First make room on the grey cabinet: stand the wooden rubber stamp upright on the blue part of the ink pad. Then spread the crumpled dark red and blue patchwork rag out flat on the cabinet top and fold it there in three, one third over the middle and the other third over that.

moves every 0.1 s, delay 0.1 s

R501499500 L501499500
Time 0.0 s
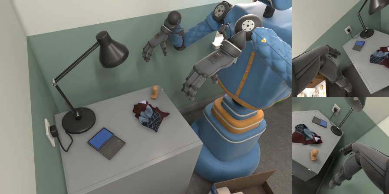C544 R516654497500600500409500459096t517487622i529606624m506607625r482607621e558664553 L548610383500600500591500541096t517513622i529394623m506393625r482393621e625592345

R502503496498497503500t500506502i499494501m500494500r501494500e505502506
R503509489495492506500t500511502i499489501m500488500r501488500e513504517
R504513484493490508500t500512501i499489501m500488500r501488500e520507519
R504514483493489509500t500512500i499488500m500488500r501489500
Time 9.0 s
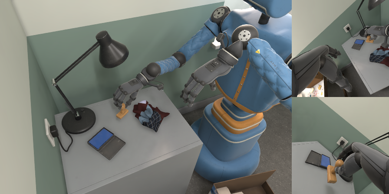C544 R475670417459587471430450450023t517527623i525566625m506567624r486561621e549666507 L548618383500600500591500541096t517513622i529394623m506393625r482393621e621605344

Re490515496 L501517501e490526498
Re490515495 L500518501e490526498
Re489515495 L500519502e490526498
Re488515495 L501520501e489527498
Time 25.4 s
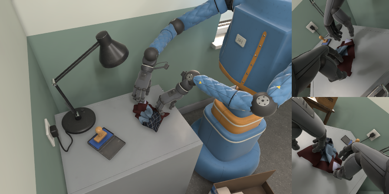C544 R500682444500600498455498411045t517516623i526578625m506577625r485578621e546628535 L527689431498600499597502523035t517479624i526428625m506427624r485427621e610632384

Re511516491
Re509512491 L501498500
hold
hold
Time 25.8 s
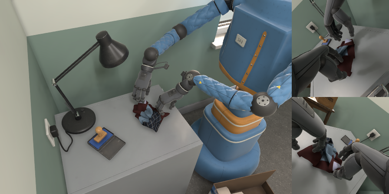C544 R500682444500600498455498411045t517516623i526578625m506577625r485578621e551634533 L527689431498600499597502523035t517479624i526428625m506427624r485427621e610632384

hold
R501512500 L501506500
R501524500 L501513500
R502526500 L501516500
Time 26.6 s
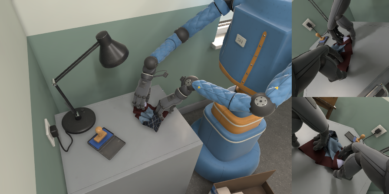C544 R500696444500600498455498411045t517516623i526578625m506577625r485578621e554638530 L527698431499600500597501523035t517479624i526428625m506427624r485427621e612635386

hold
hold
R501498500t500503500i500497500m500497500r500497500 L501502499t500497500i500503500m500503500r500503500
Rt500505500i500495500m500495500r500495500 Lt500495500i500505500m500505500r500505500
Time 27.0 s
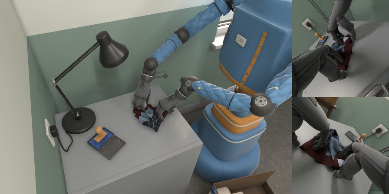C544 R500697445500600498455498411045t517516623i526578625m506577625r485578621e554639529 L527698431499600500597501523035t517479624i526428625m506427624r485427621e612636387

Rm500495500r500495500 Lr500505500
Rt500504500i500495500m500495500r500494500 Lt500494500i500505500m500505500r500505500
Rt500504500i500495500m500495500r501494500 Lt500493500i500505500m500505500r500505500
Ri500495500m500495500r501494500 Li500505500m500505500r500505500
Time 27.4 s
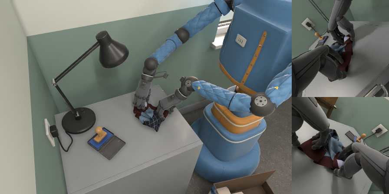C544 R500697445500600498455498411034t517521623i526572625m506571625r485572621e554639530 L527698431499600500597501523028t516478624i525434625m506433624r486433621e612635387

Rt500504500i500495500m500495500r501494500 Lt501492499i500505500m500505500r500505500
Rt500504500i500495500m500495500r501494500 Lt501490499i500505500m500505500r500505500
Rt500504500i500495500m500495500r501494500 Li499505500m500505500r500505500
Rt500504500i500495500m500494500r501494500 Li499506500m500505500r500505500
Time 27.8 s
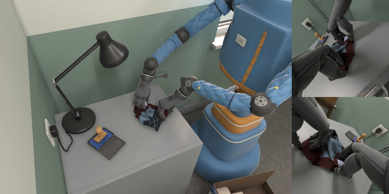C544 R500697445500600498455498411024t517525624i525566625m506565625r486564621e554639530 L527698431499600500597501523019t516474624i525440625m506439625r486440621e612635387

Rt500504500i500495500m500494500r501494500 Lt500492499i499506500m500505500r500506500
Rt500504500i500495500m500494500r501494500 Lt500491499i499506500m500505500r500506500
Rt500505500i500495500m500494500r501494499 Li499506500m500505500r501506500
Rt500505500i499495500m500494500r501494499 Lt501492499i499506499m500505500r501506500
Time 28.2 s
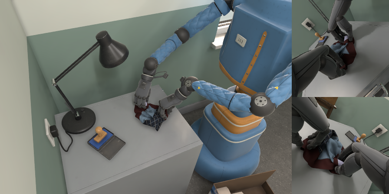C544 R500697445500600498455498411013t517530624i525560625m506558625r487557621e554639530 L527698431499600500597501523007t516469624i524446625m506445625r487446621e612635387

Rt500505500i499494500m500494500r501494500 Lt501493500i500505499m500505500r500505500
Rt500505500i499494500m500494500 Lt501492500m500505500
Rt500505500i499494500m500494500r500495500 Lt501492499
Rt500505500i499493499m500495499 Lt501489498
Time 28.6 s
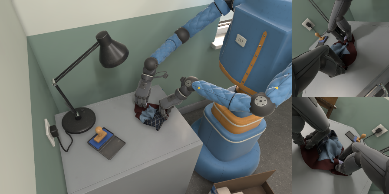C544 R500697445500600498455498411001t517535624i524554625m506551625r487550621e554639530 L527698431499600500597501523000t516466625i524450625m506450625r487452621e612635387

Rt500507500 Lt501488498
Rt500506499 Lt501486496i500505498m500503498
Rt502517494i499489496m500494497 Lt503472489i499514494m500508495
Rt504531486i498480491m500490494 Lt506460480i498522489m500512493
Rt506541478i498474487m500486492 Lt507457477i498524488m500514493
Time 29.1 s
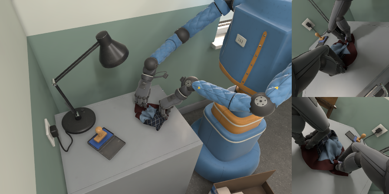C544 R500697445500600498455498411000t516536625i524551625m506549626r487548621e554639530 L527698431499600500597501523000t516464625i524450625m506451625r487452621e612635387

hold
hold
Lt507457477i498523488
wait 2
R505486501 L504490497
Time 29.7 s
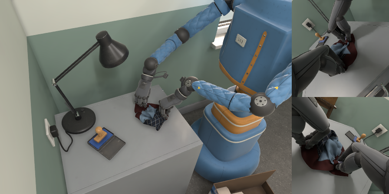C544 R500697445500600498455498411000t516537624i524551625m506549625r487547621e554639530 L527698431498600500597502523000t516464625i524451624m506451625r487452621e612636387

R509473503 L507477494e500491487
R513468505500502501500 L511468492m500513492e502488481
R518469506500505500500 L517467491e506490478
R524470507500509500500 L524466487500499501500e511491474
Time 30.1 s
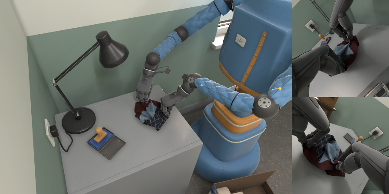C544 R503688446499600498454497411000t516537624i524551625m506549625r487547621e553638535 L530691429498600499597502523000t516464625i524451625m506451625r487452621e613633381

R528470507500512500500 L529465484e515490471
R529469507499513500500 L532465483e516489471
R527471507499512500500 L530467484500499500500e515489475
R517483505500507500500 L519479490
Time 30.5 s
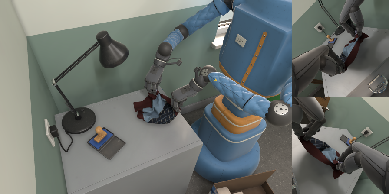C544 R514675449498600497440496420000t516537624i524551625m506549625r487547621e556640542 L542676423497600500597503524000t516463625i524451625m506451625r487452621e619628369

R506494501
hold
R500499500
R501498500500500500500 L502498500499500500500
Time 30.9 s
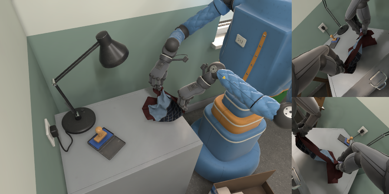C544 R518670450498600497435496424000t516537624i524551625m506549625r487547621e557641543 L546671420497600500597503525000t516463625i524451625m506451625r487452621e622627365

hold
hold
hold
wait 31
R501494501e502497497 L501495500e504503504
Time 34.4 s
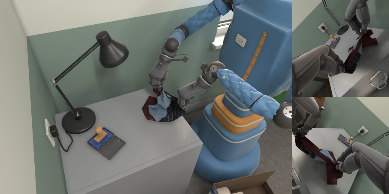C544 R518670450498600497435496424000t516537624i524551625m506549625r487547621e556640543 L546671420497600499597503525000t516463625i524451625m506451625r487452621e622627365

R501488501e504493496 L501488500e508504508
R501482500e505487496 L501482500e509499509
R501479501e505483496 L501479500e509494510
R501474501e504480496 L501474500e508490510
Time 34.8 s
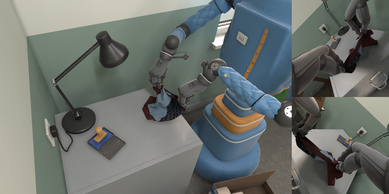C544 R518667450498600497435496424000t516537624i524551625m506549625r487547621e558637542 L546667420497600499597503525000t516463625i524451625m506451625r487452621e624627368

R501473500e503479496 L501473500e506488509
R501476500e503480496 L501477500e506487508
R501479500e504480497 L501480500e506486507
R501479500e504480497 L501479501e505485507
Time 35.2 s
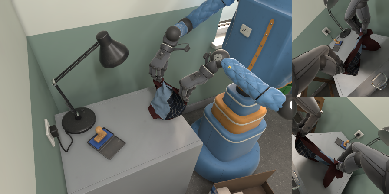C544 R518656450498600497435496424000t516537624i524551625m506549625r487547621e560628541 L546656420497600499597503525000t516463625i524451625m506451625r487452621e627622372

R501479501e503480497 L501478501e505485506
R501480501e503480498 L501480500e505485506
R500479500e503480497 L501480500e505485506
R500479500e503480497 L501479500e504484506
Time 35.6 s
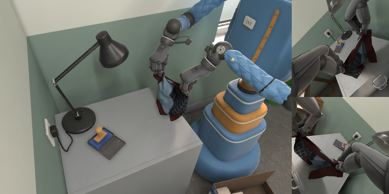C544 R518646450498600497435496424000t516537624i524551625m506549625r487547621e562620541 L546647420497600499597503525000t516463625i524451625m506451625r487452621e629615375

R501479500e503480498 L501479500e504484506
R501478501e502479497 L501478500e504485507
R501478501e502480497 L501478500e504485507
R501479500e503480497 L501479500e504485507
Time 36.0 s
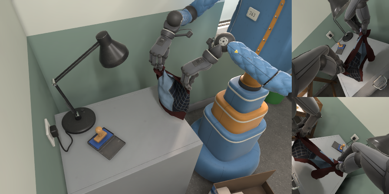C544 R518637450498600497435496424000t516537624i524551625m506549625r487547621e563611540 L546637420497600499597503525000t516463625i524451625m506451625r487452621e631609378

R501479500e503480497 L501479500e504485508
R501480500e503480497 L501479500e505486509
R501483501e504481497 L502483500e506488509
R501487501e504485497 L502488501e506491510
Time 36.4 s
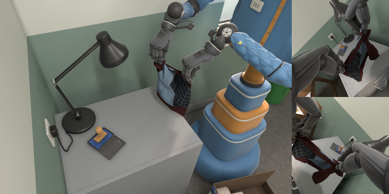C544 R518629450498600497435496424000t516537624i524551625m506549625r487547621e565602539 L546630420497600499597503525000t516463625i524451625m506451625r487452621e633602382

Re503493497 L501494500e504499509
Le502503506
hold
hold
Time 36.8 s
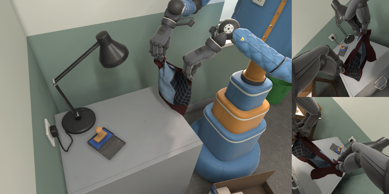C544 R518626450498600497435496424000t516537624i524551625m506549625r487547621e566598539 L546626420497600499597503525000t516463625i524451625m506451625r487452621e635601385

R501497500 L501497501
hold
hold
hold
